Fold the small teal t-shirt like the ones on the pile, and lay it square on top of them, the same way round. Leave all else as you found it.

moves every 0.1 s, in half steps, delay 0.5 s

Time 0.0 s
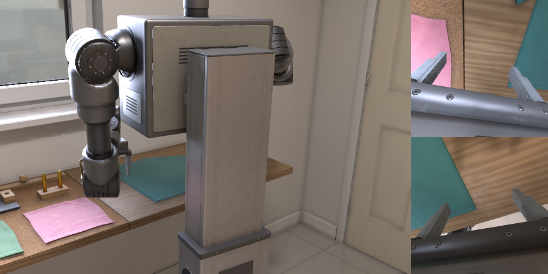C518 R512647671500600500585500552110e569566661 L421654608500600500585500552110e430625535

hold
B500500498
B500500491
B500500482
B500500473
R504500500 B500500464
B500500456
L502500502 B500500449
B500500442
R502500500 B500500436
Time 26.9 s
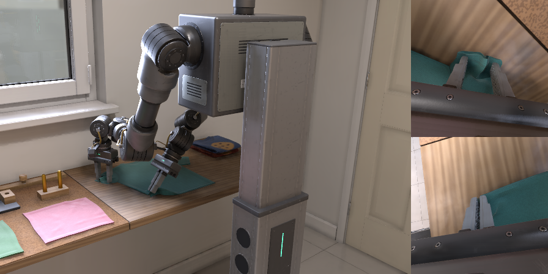C518 R454669613453580461436500577004e521589687 L405674644500600501410500544041e446618589

L502506498500500500496
hold
L502506498500500500497
hold
L502506500500500498497
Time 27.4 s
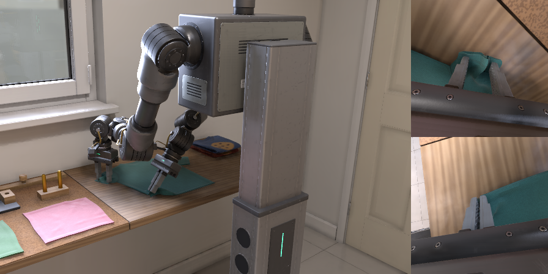C518 R454669613453580461436500577004e521589687 L405674644500600500410500544037e446618589

hold
hold
hold
L502506498500500500496
hold
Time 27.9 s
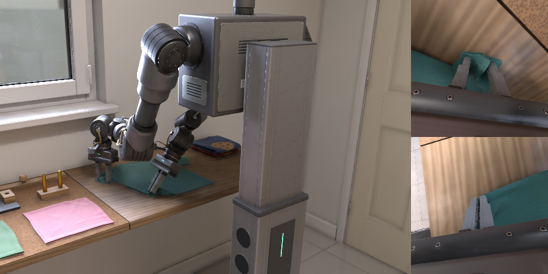C518 R454669613453580461436500577004e521589687 L405674644500600500410499544029e446618589

L502506498500500500497
hold
L502506498498500500497
hold
hold
L502508498500500498500
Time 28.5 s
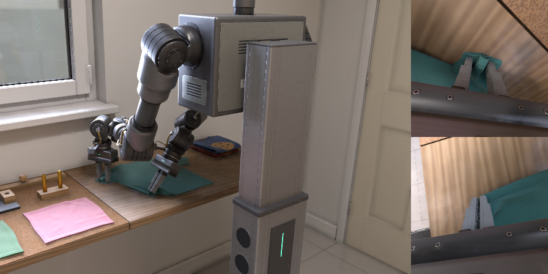C518 R454669613453580461436500577004e521589687 L405674644500600501410500544026e446618589

L502506498500500498495
hold
hold
hold
L502506498500500500495
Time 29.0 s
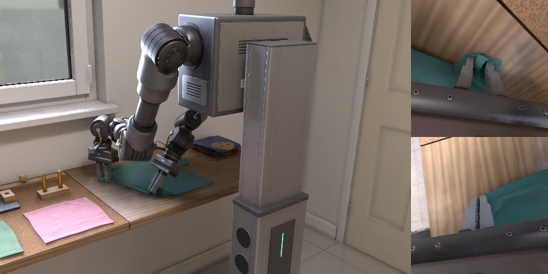C518 R454669613453580462436500577004e521589687 L405674644499600500410499544021e446618589

hold
hold
hold
L504508498500498498496
hold
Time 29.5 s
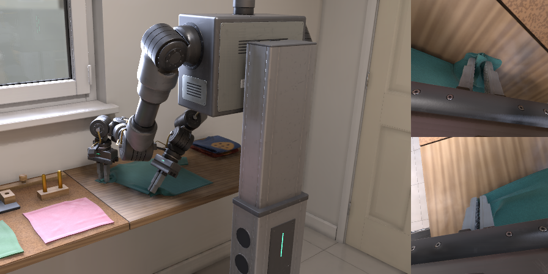C518 R454669613453580462436500577004e521589687 L405674644500600500410500545013e446618589

L504506498
hold
L504506498498500498497
hold
hold
hold
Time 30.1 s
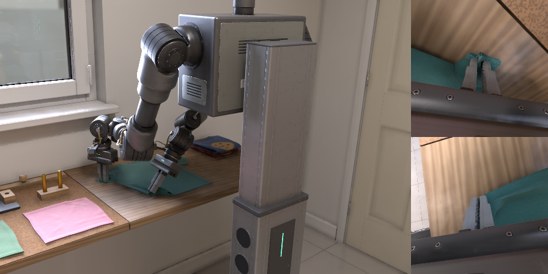C518 R454669613453580462436500577004e521589687 L404674645499600501410499544010e446618589

hold
L504508498
hold
L504506498
hold
L504506498500500498490
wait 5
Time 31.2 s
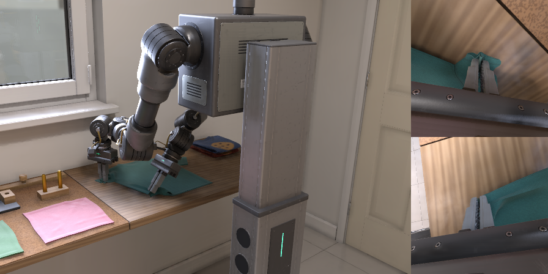C518 R454669613453580462436500577004e521589687 L404674645500600500410500544006e446618589

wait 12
R500498500 L506500497498502500500
R502496500 L508494499498504500500
R502492500 L508486501498506500500
R504490502 L508480503498506500500
R504490502 L511474505498506500500
R504490504 L513472505498508500500
R506490503 L517468506496510500500
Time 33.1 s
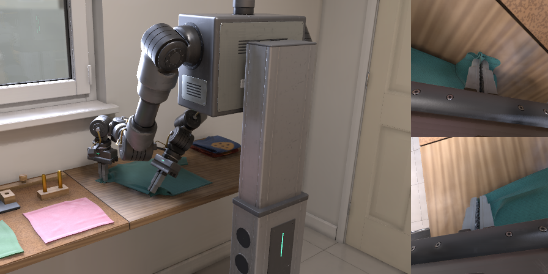C518 R454669613453580461436500577004e521589687 L404674645499600500411499545003e445618589

R508488503498500502500 L521466508496510500500
R510488503496500502500 L525462511496510500500
R510486503496500504500 L530460513498510500500
R510484503496500504500 L534454518498512500500
R513484505496500504500 L536452520496512500500e478490502
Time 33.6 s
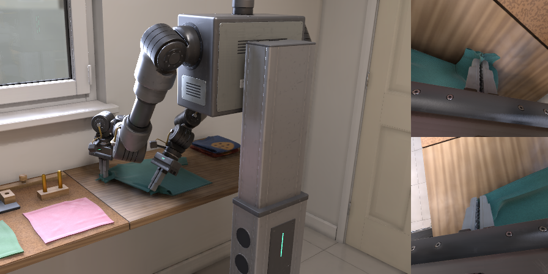C518 R454667613454580461436500577004e521588689 L405669645497600499413498550003e441617586

R515486506496500504500 L539448524496514500500e486492503
R517486506497500506500 L541446526498514502500e498496504
R517486508497500506500 L546442531500514502500e509498507
R521486508497500506500 L548440535500514502500e518502514
R521490510496500504500 L550442539500516502500e522502522
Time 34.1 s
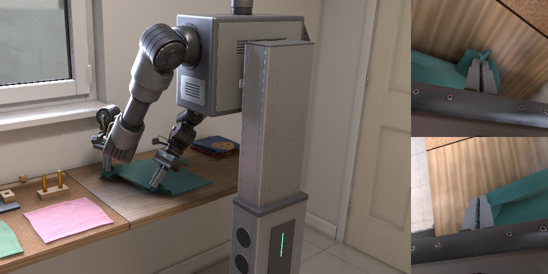C518 R455665615452578460436500577004e523587692 L408664647493600496418497557003e434615585

R521492510496500504500 L551444543500516504500e523498528
R519494508495500507500 L549448543500516504500e523494530
R519494508495500507500 L549450543500516504500e520492534
R521496508497500506500 L551454545500516504500e516488537
R521498508497500506500 L551456547501516506500
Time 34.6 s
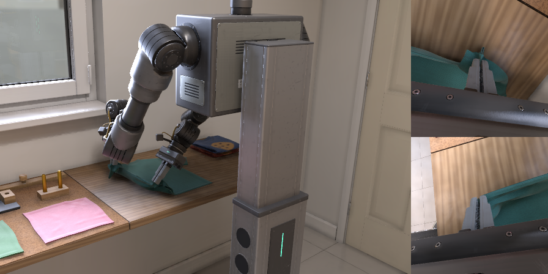C518 R458662617449575458436500577004e528587696 L414659651490599491425498566002e436616585

R521500508497500506500 L552462549501516506500
R521502510496500504500 L549468547500516504500
R521504510497500506500 L549472545500516504500
R521506510495500507500 L547476543502516504500
R521508508 L546482539503514506500
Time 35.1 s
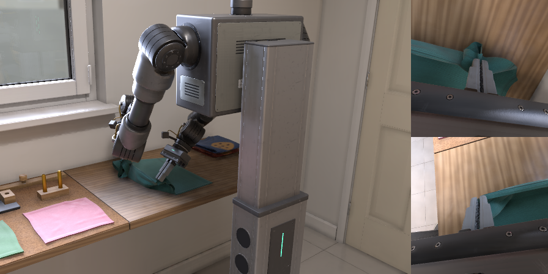C518 R461661619446571455436500577004e534588699 L423656658485598488434499575002e442616590

R519508508496500504500 L546488537502514504500
R515508506496500504500 L542494534500514504500
R511510505496500504500 L538498532500516504500
R509510505496500504500 L535502530500514504500
R511510507496500504500 L533506527502514502500
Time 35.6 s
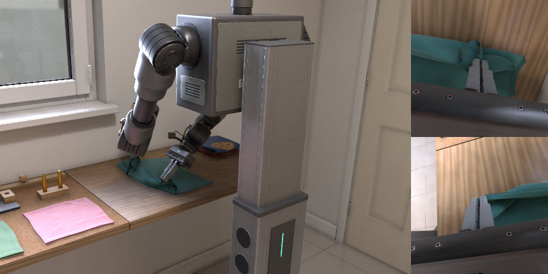C518 R464662622443567453436500577004e541590701 L431657666479597487444499583002e445614597

R511508505496500504500e510504501 L531508525502512502500
R508508503 L529510523502512502500
R506508501498500502500 L525510524502512502500
R506508503 L522510522502510500500
R506508503 L522508520502510500500
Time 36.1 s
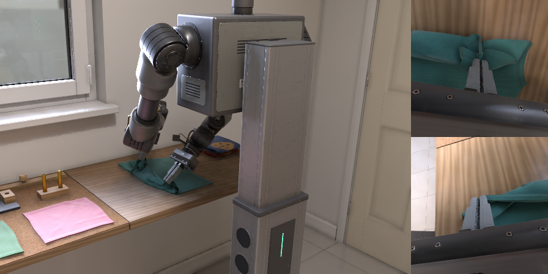C518 R467664624441564451436500577004e546592701 L438661670473595486453500588002e449612601

R506506503 L524508518502510500500
R504504502 L522508516502508500500
R504504502 L522506516502508500500
L520500516504506498500
hold
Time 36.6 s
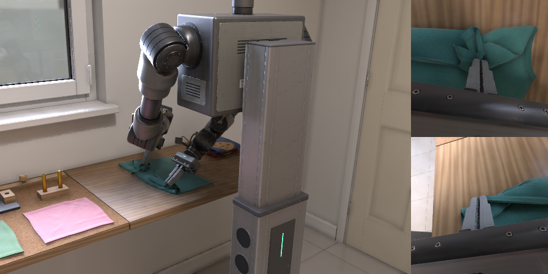C518 R468667624440562450436500577004e548593701 L441667673470594486461501592002e452611604

hold
hold
hold
R504498504
R506498503
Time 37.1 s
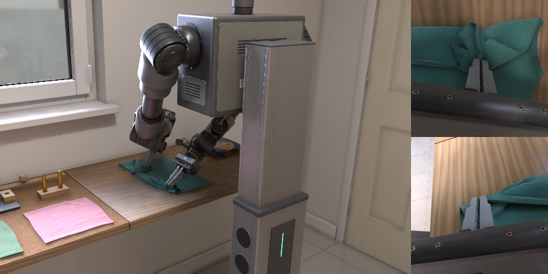C518 R469668625440562450436500577004e549594700 L442670673467593486465502594002e454611605

R506498503
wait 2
R502498502
hold
R502496500 L515486512506500495500
R502492500 L513478511508496495500
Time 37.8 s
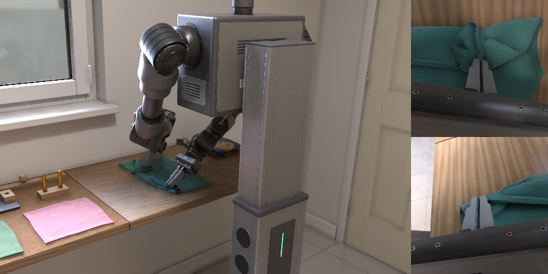C518 R469668625440562450436500577004e549594701 L442670673467593486465502594002e454611605

R502490498 L511472509507494493500
R502490498 L509470509507492493500
R500492498 L505470508507492493500
R498492498 L500468504507490493500
R497492494502500498500 L498466502509490493500
R495490492 L498466500509488493500
R493490491504500498500 L496464496507488493500
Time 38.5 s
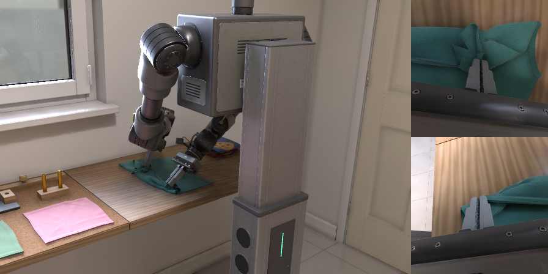C518 R469667625440562450436500577004e549594701 L441668673469594486462501593002e453612604

R493492491504500498500 L491460493507486493500
R493492491504500498500 L485458492508486495500
R491490491502500496500 L481458490508486495500
R489490487504500496500 L478460486507486493500
R486492483 L474464483509484493500
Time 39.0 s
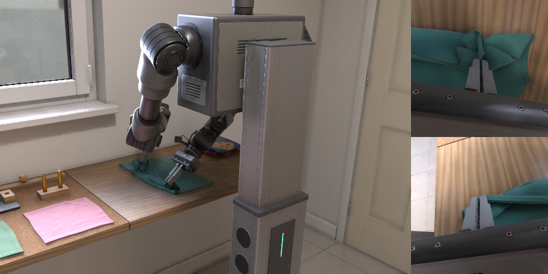C518 R468665624440563450436501577004e547593701 L439663672474596488454499589002e450613601

R486496481504498498500 L470468481509484493500
R486498481504500496500e466492488 L467470477508482495500
R484500480504500496500e462492486 L465472476508482495500
R482502480504500496500 L461476472508482495500
R482502480504500496500 L459482470508482495500
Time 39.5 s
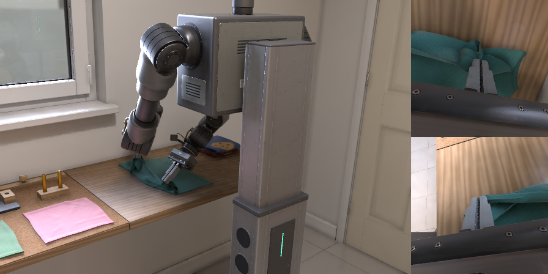C518 R465663621442566452436500577004e542591700 L433657667480597489444498583002e447614597

R484504480504500496500 L458468468506482497500
R484506480504500498500 L454472467506482497500
R484508480504500498500 L450482469506482497500
R484508482506500495500 L450494467506482497500
R484510484 L454496467506484497500
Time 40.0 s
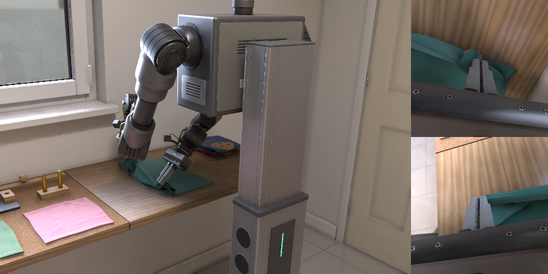C518 R460663617445569454436500577004e534590697 L425655661488599492432498573002e444617591

R486510483504498496500 L456502468506484499500
R488512485504500496500 L459506472506484499500
R491510487504500496500 L463510476504484500500
R491512489504500498500 L466514480504484498500
R491510491504500498500 L468516481504484498500
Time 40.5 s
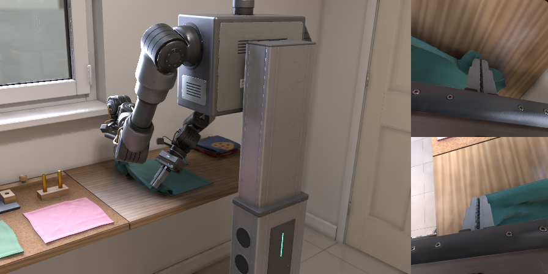C518 R456665613447572456436500577004e528591692 L416656654495600495422499563002e443618586

R493512491504500496500 L470520481504486500500
R495510490 L474522483502490502500
R495510492 L476522484502492502500
R495508494 L478520486
R498508496 L480520486
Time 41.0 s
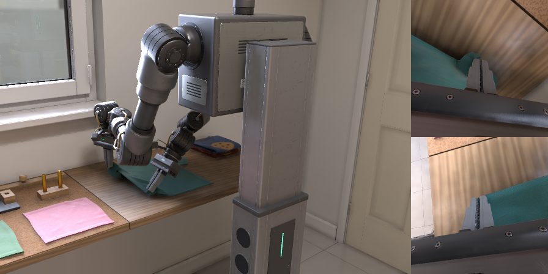C518 R453668610449575457436500577004e523591687 L409661649501600500415501552002e445620584

R498508496 L483518488
R495506494 L483516490
R495504494
hold
L487500491
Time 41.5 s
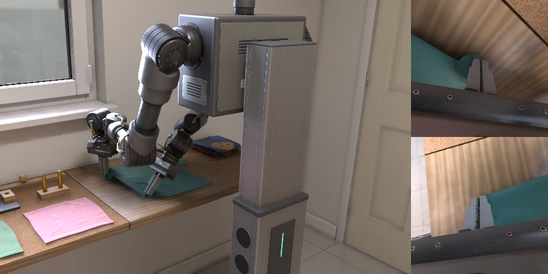C518 R451670609450576459436500577004e521592684 L405668646504600503411502546002e448620584

hold
hold
L489496493497498506500
L491490495497500506500
L494484497
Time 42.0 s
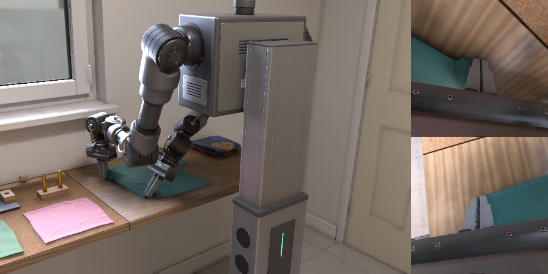C518 R451671609450576459436500577004e521593683 L404671646504600503411502546002e449621585

L494482499496502504500
L496480500
L498478500497502506500
L500474500
L502472500497502506500
L502474502
L500476502498502504500
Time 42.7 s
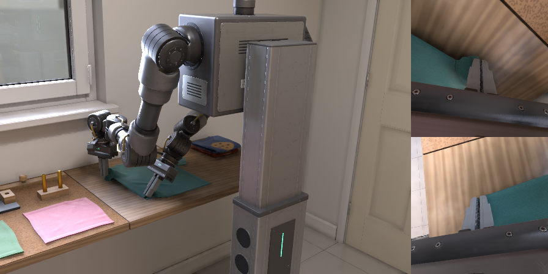C518 R451671608450576459436500577004e521593683 L405668646502600502412501547002e448621584

L500478502498502504500
L500478500
L498482498
hold
hold
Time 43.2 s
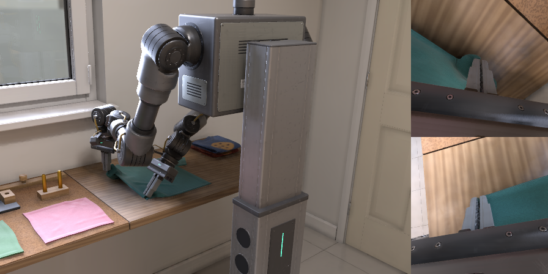C518 R451671609450576459436500577004e521593683 L407663648500600500413500549002e445620583

hold
hold
L500482500501502506500
L506476501503504508500
L510472503505506508500
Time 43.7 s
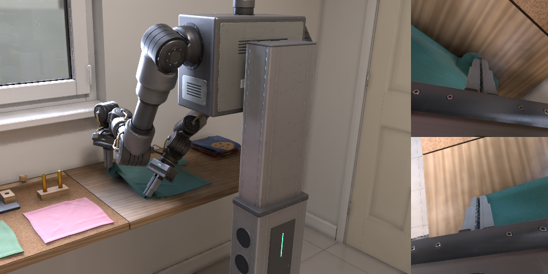C518 R451671609450576459436500577004e521593683 L409661649499600499413500550002e444620583

L510472501505506508500
L510470503505506508500
L512470503505506508500
L512468503507506507500
L512468503507506507500
L508472501
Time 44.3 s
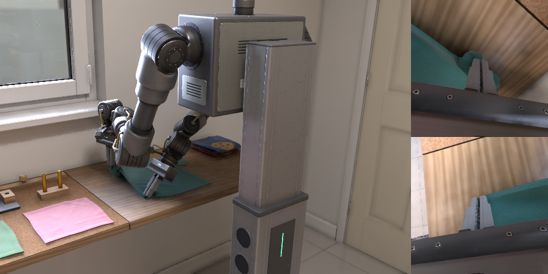C518 R450672609451576459436500577004e521593683 L411658650496600501415496553002e444620582

hold
hold
hold
hold
L500470500505500506500
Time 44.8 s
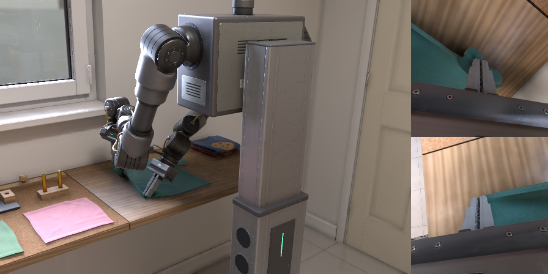C518 R450672609451576458436500577004e521593683 L415655651492600505419490557002e444621579

L502464502505500508500
L502458502507498507500
L502454502507498507500
L504450502509500507500
L504446504509500509500
L504444502509500509500
L504446502
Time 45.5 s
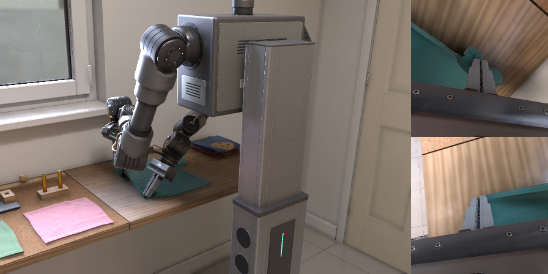C518 R450672609451576458436500577004e521593683 L416655652490599506419488558002e443621578

L504456500507500505500
hold
hold
hold
hold
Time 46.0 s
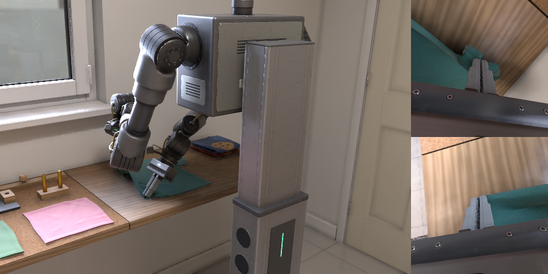C518 R450672609451576458436500577004e521593683 L418650653485598509420483557002e441621577

hold
L493470493506502501500
L488476485506504499500
L486482481506504497500
L486484481506506497500
